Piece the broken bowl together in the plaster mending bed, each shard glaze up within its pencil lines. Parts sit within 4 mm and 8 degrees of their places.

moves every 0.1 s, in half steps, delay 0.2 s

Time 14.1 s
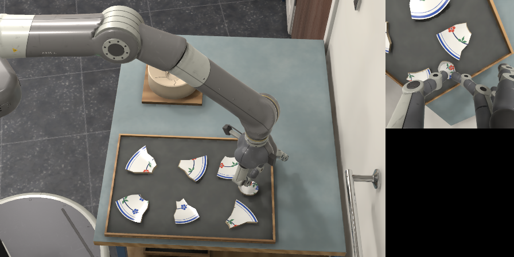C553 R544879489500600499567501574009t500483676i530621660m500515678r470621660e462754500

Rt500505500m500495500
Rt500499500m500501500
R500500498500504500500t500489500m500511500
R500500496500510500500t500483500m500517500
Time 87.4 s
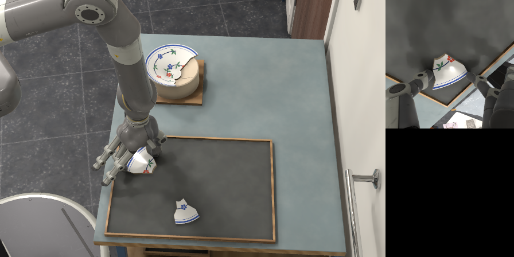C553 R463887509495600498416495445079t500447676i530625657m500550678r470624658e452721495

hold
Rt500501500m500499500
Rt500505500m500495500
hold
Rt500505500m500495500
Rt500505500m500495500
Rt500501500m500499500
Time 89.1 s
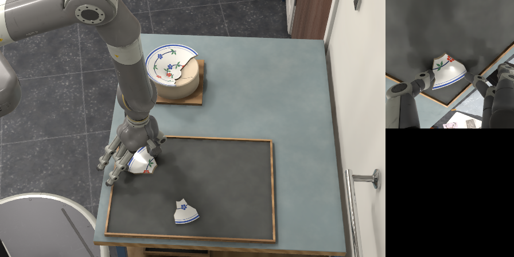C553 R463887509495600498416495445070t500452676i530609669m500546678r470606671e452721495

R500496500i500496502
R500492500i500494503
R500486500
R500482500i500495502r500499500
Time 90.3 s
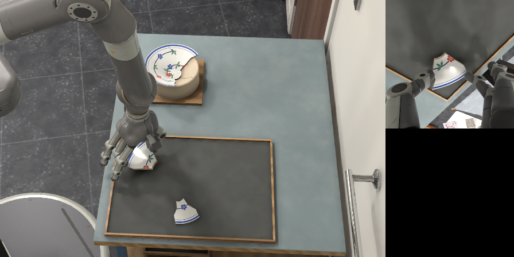C553 R463881509495600498416495445070t500452676i530595676m500546678r470595676e449717492

R503492506500502500500
R505482513500508500500
R515470531502524502500
R525462548504542504500
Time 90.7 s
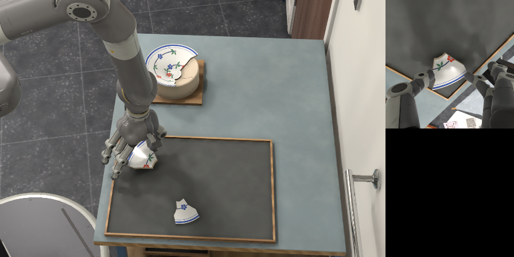C553 R464879512495600498414495450070t500452676i530595676m500546678r470594676e449716492

R533458563507558505500
R538458572509570505500
R538460576508574503500
R537462576510576501500
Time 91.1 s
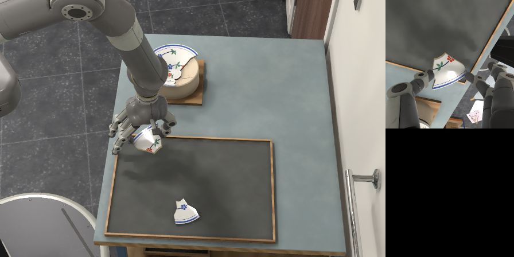C553 R471870524493600505401494488070t500452676i530595676m500546678r470594676e446713489

R533462577510574499500
R533460577512574499500
R530466575514574496500
R528474571515572494500
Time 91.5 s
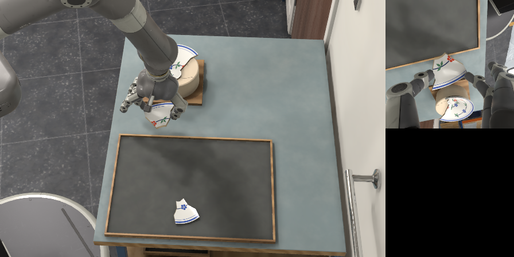C553 R480861544500599516414492551070t500452676i530595676m500546678r470594676e444708496

R528482571519570490500
R528488569521570488500
R525492564518564484500
R524496558516558482500
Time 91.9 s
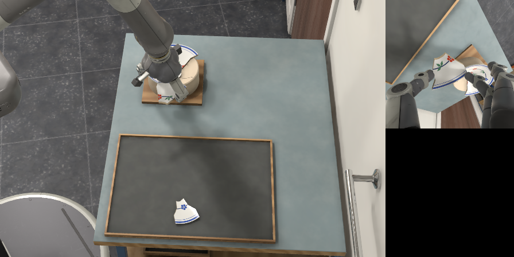C553 R488857560519595525453487587070t500452676i530595676m500546678r470594676e441704510

R524496552514552480500e471498604
R521498546510546481500e469504602
R519500542508544481500
R517502542506542481500
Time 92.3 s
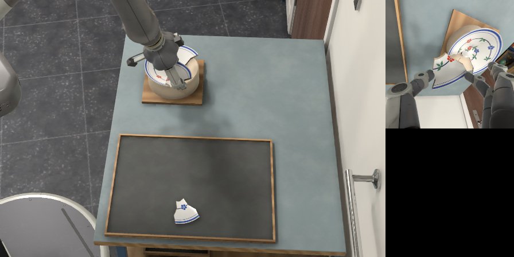C553 R493856571538589523484482597070t500452676i530595676m500546678r470594676e435703532

R516500540502538482500e453520606
R514500539500536484500e449524602
R512502537500536484500
R512506537500534484500
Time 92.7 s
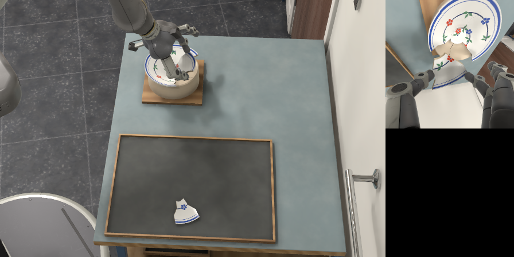C553 R497856579554583512512478597070t500452676i530595676m500546678r470594676e426707553

R510510535498530486500
R512516533496526486500
R511520529497522488500
R506530521497512492500
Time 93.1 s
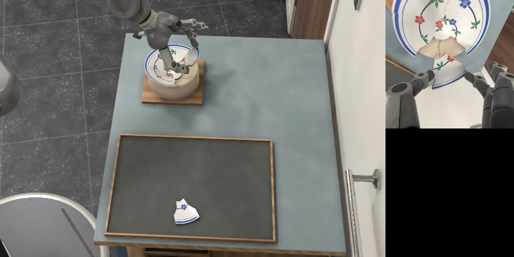C553 R501859588564577497535474590070t500452676i530595676m500546678r470594676e411718576

R501532512498504496500
R502524502e503526510
R500514502
hold
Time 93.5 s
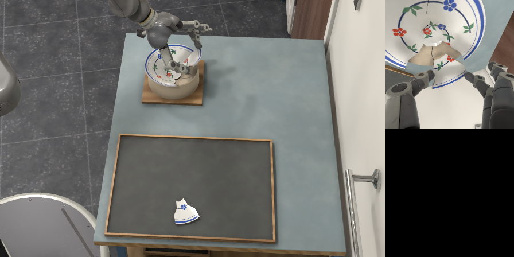C553 R501864590565575494538474589070t500452676i530595676m500546678r470594676e406727585

hold
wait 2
R500502500
R502506500
R502510498
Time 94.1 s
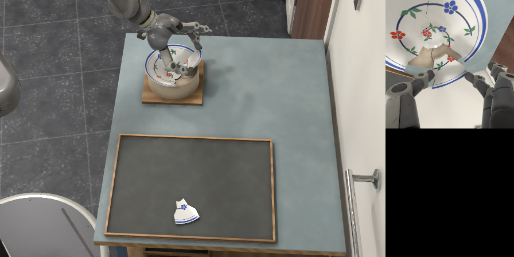C553 R501865590566575494537475589070t500452676i530595676m500546678r470594676e406728584

R502512498
R500510500
R500510502
R500510502
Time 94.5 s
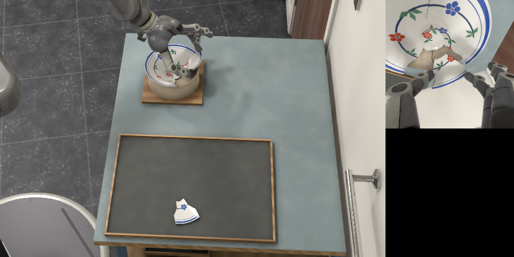C553 R502867590565575494538475589070t500452676i530595676m500546678r470594676e407730585

R500510500
R498506500
R498504502
R500504502
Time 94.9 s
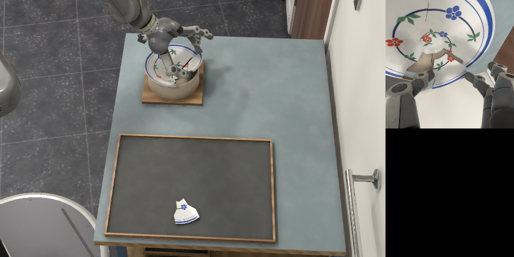C553 R502870590566575494538475589070t500452676i530595676m500546678r470594676e408732585

R500506502
R500500500
hold
hold
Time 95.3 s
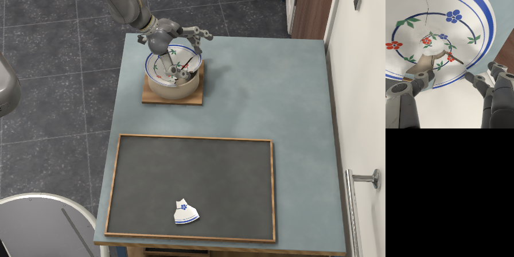C553 R501870591566575494537475589070t500452676i530595676m500546678r470594676e407732586

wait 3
Rt500511498m500484497
R502500502t500505499m500492499
Rt500499500m500501500
Rt500498500m500502500
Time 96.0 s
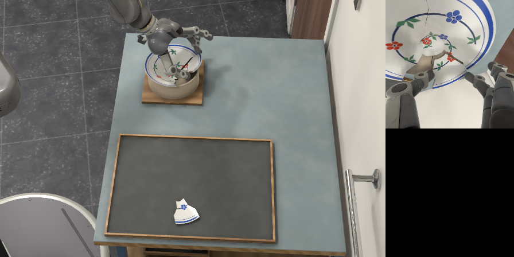C553 R501870591565575494538475589071t500452676i530595676m500547678r470594676e408732586

Rt500498501
hold
Rt500497501i500502499m500502500r500502499
R500500500
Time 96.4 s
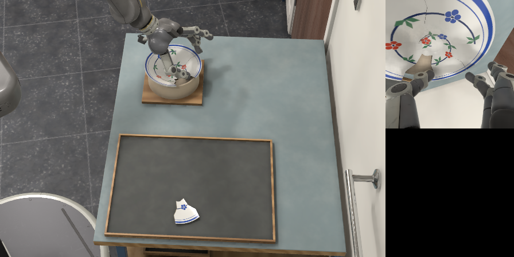C553 R501870591566575494538475589073t500451676i530595676m500548678r470594676e407732586

R500498500t500496500
R500490498
R500480500t500496500
R500470500t500494500i500512494m500507500r500512494
R500462500t500492500i500516491m500509500r500519489
